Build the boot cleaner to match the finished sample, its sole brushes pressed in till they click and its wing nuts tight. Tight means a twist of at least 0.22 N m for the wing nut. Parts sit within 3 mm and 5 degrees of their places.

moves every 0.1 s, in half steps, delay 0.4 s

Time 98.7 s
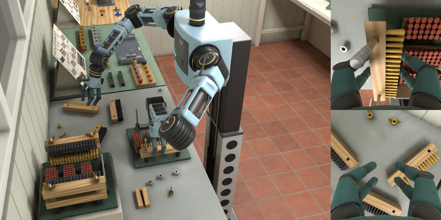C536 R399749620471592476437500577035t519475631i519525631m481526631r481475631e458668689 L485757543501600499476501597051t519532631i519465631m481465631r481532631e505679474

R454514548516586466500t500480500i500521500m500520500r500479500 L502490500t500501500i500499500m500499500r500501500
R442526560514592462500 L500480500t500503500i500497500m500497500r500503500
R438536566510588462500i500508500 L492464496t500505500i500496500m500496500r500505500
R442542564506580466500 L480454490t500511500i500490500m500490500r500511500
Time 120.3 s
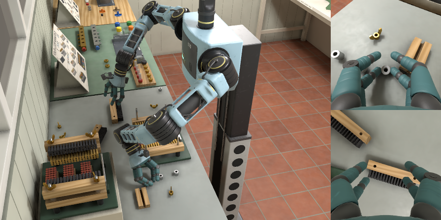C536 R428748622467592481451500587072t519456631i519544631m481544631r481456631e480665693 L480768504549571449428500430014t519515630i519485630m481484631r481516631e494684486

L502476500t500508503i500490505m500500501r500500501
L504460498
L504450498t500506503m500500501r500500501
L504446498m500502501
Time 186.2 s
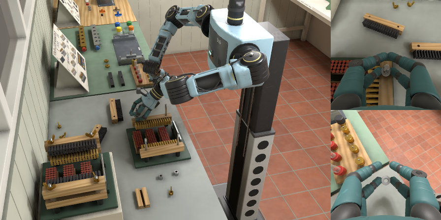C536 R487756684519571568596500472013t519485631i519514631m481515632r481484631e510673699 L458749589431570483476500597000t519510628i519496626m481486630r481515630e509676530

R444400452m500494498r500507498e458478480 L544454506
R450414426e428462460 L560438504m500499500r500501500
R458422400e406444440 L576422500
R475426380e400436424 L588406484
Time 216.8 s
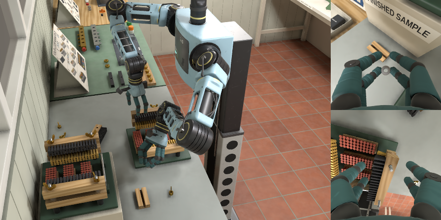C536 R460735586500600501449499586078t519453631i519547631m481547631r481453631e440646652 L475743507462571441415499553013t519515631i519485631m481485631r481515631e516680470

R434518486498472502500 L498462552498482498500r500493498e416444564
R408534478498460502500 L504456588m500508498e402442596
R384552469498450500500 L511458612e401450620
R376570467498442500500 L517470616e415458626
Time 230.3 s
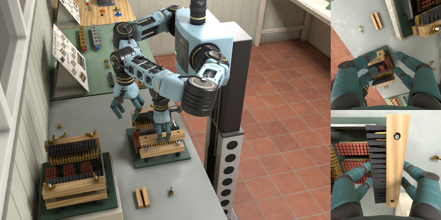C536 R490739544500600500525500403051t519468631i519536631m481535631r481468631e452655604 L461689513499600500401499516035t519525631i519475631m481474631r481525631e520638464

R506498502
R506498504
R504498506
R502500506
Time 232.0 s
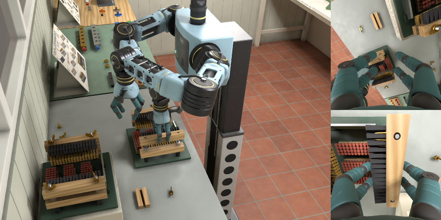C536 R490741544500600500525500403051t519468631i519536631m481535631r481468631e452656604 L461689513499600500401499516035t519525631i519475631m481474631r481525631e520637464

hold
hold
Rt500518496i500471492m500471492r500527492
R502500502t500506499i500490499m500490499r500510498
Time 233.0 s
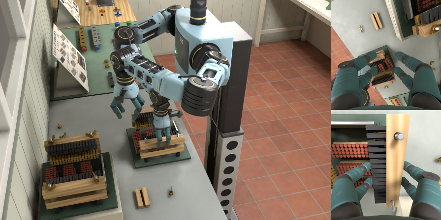C536 R490746544500600500525500403054t519467631i519537631m481537631r481467631e453660604 L461689513499600500401499516035t519525631i519475631m481474631r481525631e520638464

R408450572500604500500m500499500r500498500
R392468584500610500500
R382484591502612500500m500499500
R376498597502614500500
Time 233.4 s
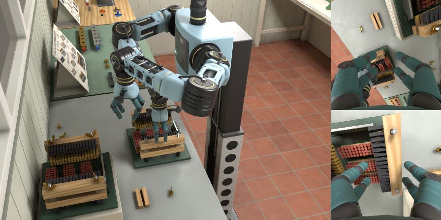C536 R488737546500600500507500400071t519457631i519544631m481544631r481458631e450655607 L461689513499600500401499516035t519525631i519475631m481474631r481525631e520638464

R374510601502614500500
R374522603502612500500
R376532605502612500500
R376538605500612502500
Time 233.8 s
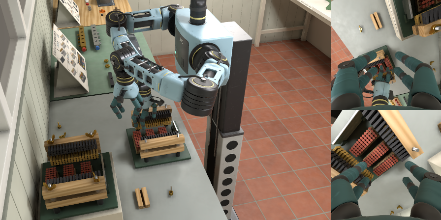C536 R470730559500600499448499415073t519456631i519545631m481544631r481456631e442650625 L461689513499600500401499516035t519525631i519475631m481474631r481525631e520638464

R380546603500612502500
R382552601500612502500
R388558597502610500500e514524558
R394562594502610502500e512526540
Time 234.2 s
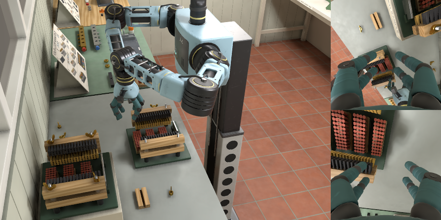C536 R449733575501600500406500465073t519456631i519545631m481544631r481456631e439650646 L461689513499600500401499516035t519525631i519475631m481474631r481525631e520638464

R406564584502606502500e510526528
R420562572500602502500
R442554554500590502500
R462544536500576502500
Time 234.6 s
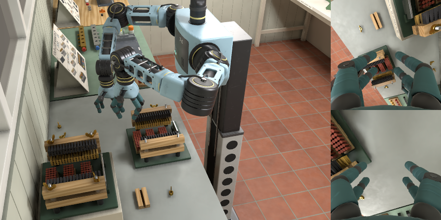C536 R430740590501600499403501522073t519456631i519545631m481544631r481456631e441655660 L461689513499600500401499516035t519525631i519475631m481474631r481525631e520638464

R482528520500548502500
R494514508500524502500
hold
hold
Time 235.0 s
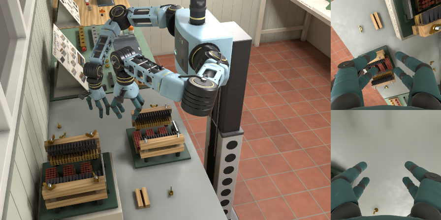C536 R413752604501600500439501579073t519456631i519545631m481544631r481456631e443659664 L461689513499600500401499516035t519525631i519475631m481474631r481525631e520638464

hold
hold
hold
R502498500
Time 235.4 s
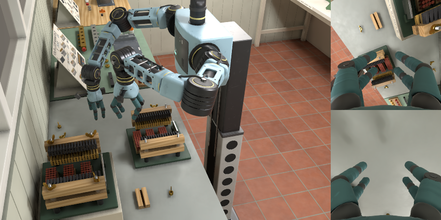C536 R411756607500600500457500590073t519456631i519545631m481544631r481456631e443662664 L461689513499600500401499516035t519525631i519475631m481474631r481525631e520638464

R502498498
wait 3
B501501500
B507506500
B518516500
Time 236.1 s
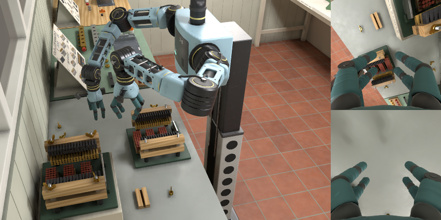C536 R411756606500600500457500590073t519456631i519545631m481544631r481456631e443662664 L461689513499600500401499516035t519525631i519475631m481474631r481525631e520638464

B529526500
L494506486 B537533500
B539534500
B535531500
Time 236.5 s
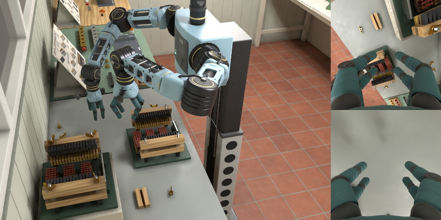C536 R410756605500600499457500590073t519456631i519545631m481544631r481456631e442662663 L461688512499600500401499516035t519525631i519475631m481474631r481525631e519638463

B526523500
B514512500
L514490520498500500500
hold
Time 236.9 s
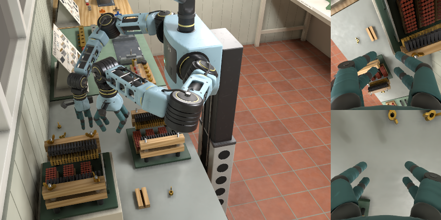C536 R397756586500600500457500590073t519456631i519545631m481544631r481456631e431662646 L447690493500600501401500516035t519525631i519475631m481474631r481525631e509638447

hold
L496504494
hold
hold
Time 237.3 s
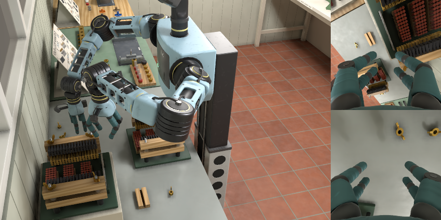C536 R394756581500600500457500590073t519456631i519545631m481544631r481456631e426661640 L445689489500600500401500516035t519525631i519475631m481474631r481525631e503638439

hold
hold
hold
hold
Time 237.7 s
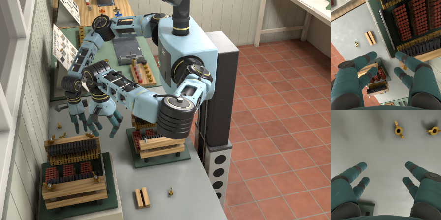C536 R394756582500600500457500590073t519456631i519545631m481544631r481456631e426662639 L444689489500600500401500516035t519525631i519475631m481474631r481525631e503638440

hold
R486494512500534500500t500503501i500498500m500498500r500502500
R470488526500570500500t500513501i500488500m500489500r500512500
R450490544500596500500m500489500
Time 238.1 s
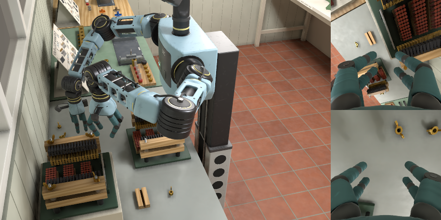C536 R394756582500600500457500590073t519456631i519545631m481544631r481456631e426662639 L445689489500600500401500516035t519525631i519475631m481474631r481525631e503638439

R436498556500606500500t500502500i500498500m500498500r500501500
R424506564500606500500t500507498i500489498m500488498r500511498
R418512566500606502500t500502500i500496500m500495500r500504500
R418518564500602502500t500508499i500489499m500489499r500511499
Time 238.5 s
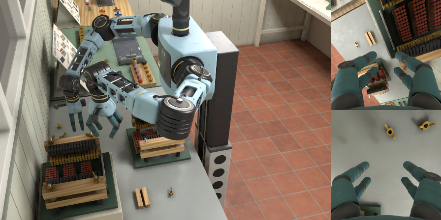C536 R391755584500600500479500598059t519463632i519539631m481539631r481462631e426662640 L444689489500600500401500516035t519525631i519475631m481474631r481525631e503638440

R424522558502598502500t500499500i500500501m500501500r500499500
R440522546502588502500
R456522532502572502500i500503500
R476514518500546502500r500498501
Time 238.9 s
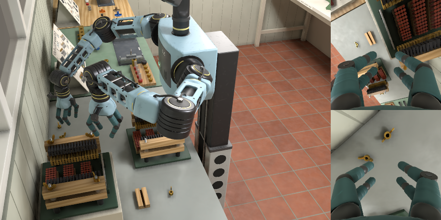C536 R377756594501600500540500592045t519469631i519531631m481530631r481470631e427664640 L444689489500600500401500516035t519525631i519475631m481474631r481525631e503638440

R490506510500524502500
hold
R502500502
hold
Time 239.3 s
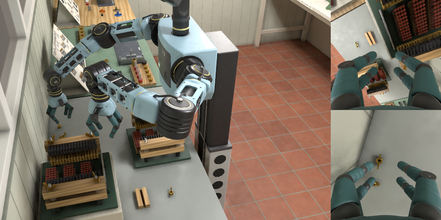C536 R367760601501600500579499561046t519469631i519530631m481531631r481469631e426669635 L444689489500600500401500516035t519525631i519475631m481474631r481525631e503638440

hold
R504516498500512500500
R504532498500522500500
R504546498500520500500
R504546500500512502500
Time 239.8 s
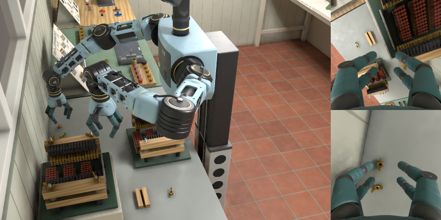C536 R366761602500600500583500556046t519469631i519531631m481531631r481468631e426670634 L444689489500600500401500516035t519525631i519475631m481474631r481525631e503638439

R504536500
R504524502
R502512500
hold
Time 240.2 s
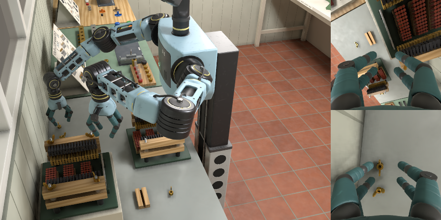C536 R366765602501600500587500548046t519469631i519531631m481531631r481468631e427673631 L444689489500600500401500516035t519525631i519475631m481474631r481525631e503638440

hold
hold
hold
Rt500504500i500495500m500496500r500505499
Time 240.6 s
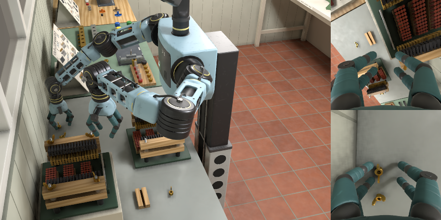C536 R366770602500600500588500547046t519469631i519531631m481531631r481468631e427676628 L444689489500600500401500516035t519525631i519475631m481474631r481525631e503638440

hold
Rt500504500i500495500m500496500r500505500
Rt500504500i500495500m500496500r500505500
Rt500504500i500495500m500496500r500504500
Rt500504500i500495500m500496500r500505500
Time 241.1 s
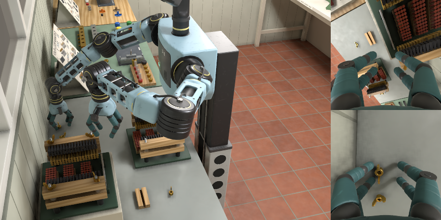C536 R366771601500600500588500547042t519470631i519529631m481530631r481470631e427677627 L444689489500600500401500516035t519525631i519475631m481474631r481525631e503638440

Rt500504500i500495500m500496500r500505500
Rt500504500i500495500m500496500r500505500
R504494502t500504500i500495500m500496500r500505500
R504488502t500504500i500495500m500496500r500505500
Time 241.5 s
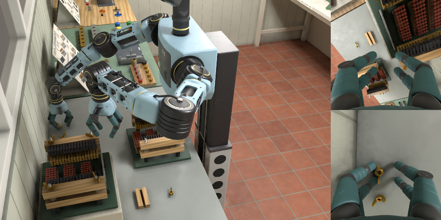C536 R366771601500600500588500547032t519475631i519523631m481525631r481476631e427677627 L444689489500600500401500516035t519525631i519475631m481474631r481525631e503638440

R504476502t500504500i500495500m500496500r500505500
R504460502t500504500i500495500m500496500r500505500
R504448500t500504500i500495500m500496500r500505500
R502442502t500504500i500495500m500496500r500505500
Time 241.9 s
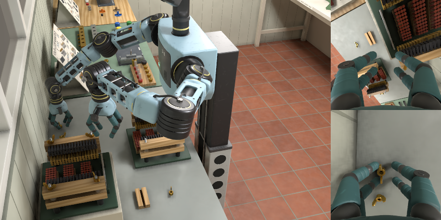C536 R366770601500600500588500547021t519480631i519517631m481521631r481481631e427676627 L444689489500600500401500516035t519525631i519475631m481474631r481525631e503638440

R502452500t500504500i500495500m500496500r500505500
R502470500t500504500i500495500m500496500r500505500
Rt500504500i500495500m500496500r500505500
Rt500504500i500496500m500496500r500505500
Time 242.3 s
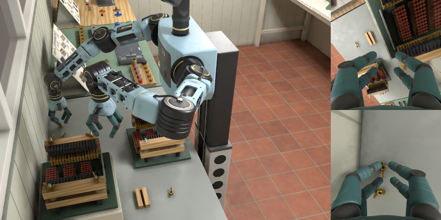C536 R366764601499600500588501547010t519485631i519512631m481516631r481487631e427672632 L444689489500600500401500516035t519525631i519475631m481474631r481525631e503638440

Rt500504500m500496500r500504500
Rt500504500m500496500
R504500502500494500500t500494500i500509500m500504500r500491500
R508504506500466500500t500482500i500520500m500517500r500479500e498496496
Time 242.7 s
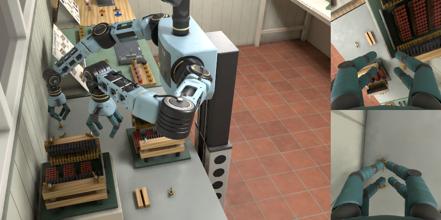C536 R366759601499600500588500547000t519490631i519506631m481512631r481493631e426669635 L444689489500600500401500516035t519525631i519475631m481474631r481525631e503638440

R512508510500440500500t500479500i500524500m500522500r500475500e500500502
R512508508500444500500t500484500m500517500
hold
hold
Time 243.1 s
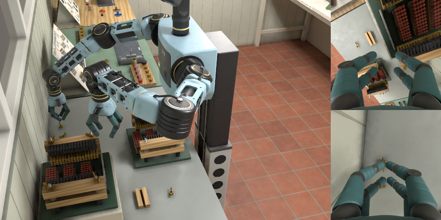C536 R366759602500600500587500549005t519489631i519510632m481511631r481491631e426669635 L444689489500600500401500516035t519525631i519475631m481474631r481525631e503638440

hold
hold
hold
R504506502500514500500
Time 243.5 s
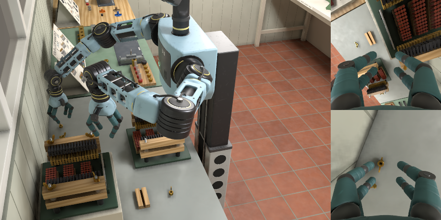C536 R367761603500600500571500571045t519470631i519530632m481530631r481469631e426668636 L444689489500600500401500516035t519525631i519475631m481474631r481525631e503638439

R504516502500528500500
R504522500500538500500
R504526500500538500500
R504532500500528500500
R504536502
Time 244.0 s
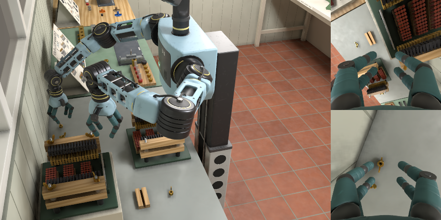C536 R367761603500600500573500568046t519469631i519531632m481531631r481468631e427669636 L444689489500600500401500516035t519525631i519475631m481474631r481525631e503638439

R504534502
R504524500
hold
R502504500
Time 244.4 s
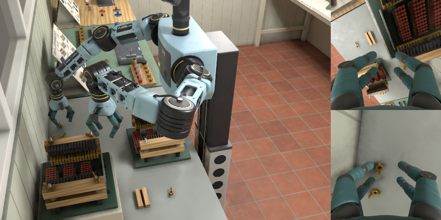C536 R368766603500600500585500552046t519469631i519531632m481531631r481468631e427672633 L444689489500600500401500516035t519525631i519475631m481474631r481525631e503638440

R502500502
hold
hold
Rt500505500i500494500m500495500r500505500
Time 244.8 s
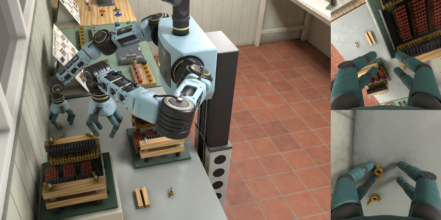C536 R368770602500600500586500551046t519469631i519531632m481531631r481468631e427675630 L444689489500600500401500516035t519525631i519475631m481474631r481525631e503638439

hold
Rt500505500i500494500m500495500r500505500
Rt500506500i500494500m500495500r500506500
Rt500506500i500494500m500495500r500506500
Rt500506500i500494500m500495500r500506500
Rt500506500i500494500m500495500r500506500
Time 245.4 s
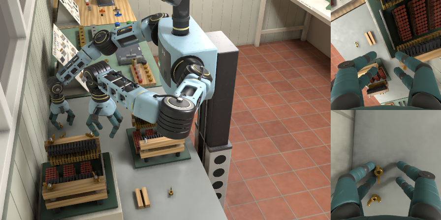C536 R368771603500600500586500551039t519473631i519528632m481528631r481471631e427675630 L444689489500600500401500516035t519525631i519475631m481474631r481525631e503638439

Rt500506500i500493500m500495500r500506500
R504494502t500506500i500493500m500495500r500506500
R504488502t500506500i500493500m500495500r500506500
R504474502t500506500i500493500m500495500r500506500
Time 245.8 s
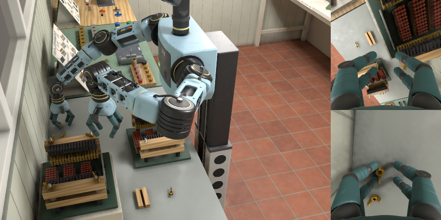C536 R368771603500600500586500551025t519480631i519521632m481523631r481478631e427675630 L444689489500600500401500516035t519525631i519475631m481474631r481525631e503638439

R502460500t500506500i500493500m500495500r500506500
R502448500t500506500i500493500m500495500r500506500
R502444500t500505499i500495499m500495500r500506499
R504452500m500495500r500506499
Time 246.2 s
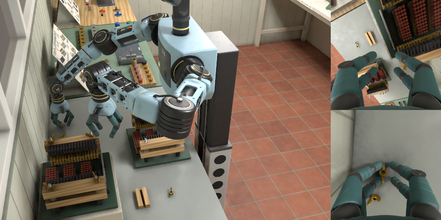C536 R368770603500600500586500551012t519486631i519514632m481518631r481483631e427675631 L444689489500600500401500516035t519525631i519475631m481474631r481525631e503638439

R504470500i500497499m500495500r500505500
R502486502t500502500m500495500
Rt500505498i500491496m500494497r500506497
R502498500t500514493i500478488m500481489r500519489
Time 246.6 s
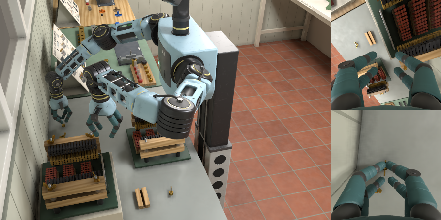C536 R368763603500600500586500551000t519493632i519507632m481511631r481491631e427670635 L444689489500600500401500516035t519525631i519475631m481474631r481525631e503638439

Rt500522487i500468479m500470480r500529480
Rt500523486i500466476m500468478r500531478
Rr500531478
R504500498500492500500t500519488i500470479m500473482r500527481
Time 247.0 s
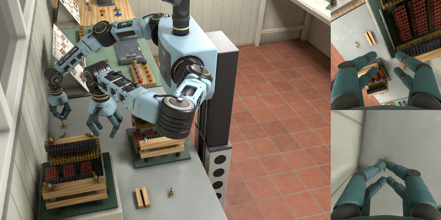C536 R368759603500600500586500551000t519494632i519507632m481508632r481495632e427667637 L444689489500600500401500516035t519525631i519475631m481474631r481525631e503638440

R506502492500476500500t500504495i500488491m500490492r500510492
R506504488500472500500t500487500i500511499m500510500r500488500
R504502490500478500500t500481501i500519500m500518501r500480501
hold
hold
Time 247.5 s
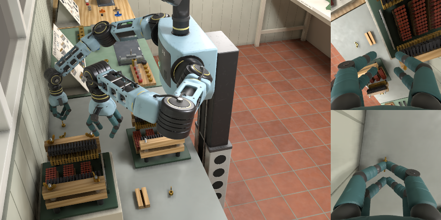C536 R368759602500600500585500553000t519495630i519505631m481506630r481496630e427668637 L444689489500600500401500516035t519525631i519475631m481474631r481525631e503638439

hold
hold
R502508506500514502500
R500516508500528502500
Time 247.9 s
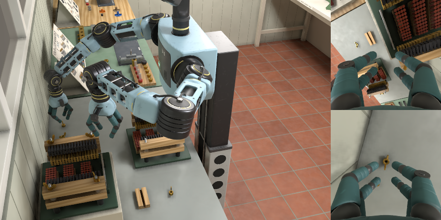C536 R368760601500600500578500563027t519477631i519521631m481521631r481479631e426668635 L444689489500600500401500516035t519525631i519475631m481474631r481525631e503638439

R498524510500538502500
R496526508500538500500
R498532506500526500500
R500536504500514500500
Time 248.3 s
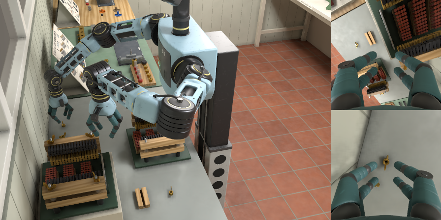C536 R368760601500600500580500560032t519476631i519524631m481524631r481476631e426668635 L444689489500600500401500516035t519525631i519475631m481474631r481525631e503638439

R502534502
R502524502
R504514500
hold
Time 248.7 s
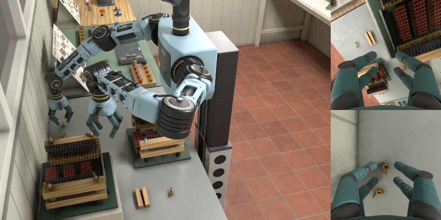C536 R367765602500600500590500544032t519476631i519524631m481524631r481476631e427671633 L444689489500600500401500516035t519525631i519475631m481474631r481525631e503638439

hold
hold
Rt500505500i500495500m500495500r500505500
hold
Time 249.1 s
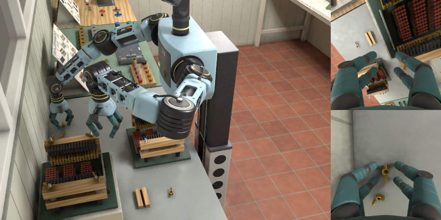C536 R367770602500600500591500543032t519476631i519524631m481524631r481476631e427675630 L444689489500600500401500516035t519525631i519475631m481474631r481525631e503638439

Rt500505500i500495500m500495500r500505500
Rt500505500i500495500m500495500r500505500
Rt500505500i500495500m500495500r500505500
Rt500505500i500495500m500495500r500505500
Rt500505500i500495500m500495500r500505500
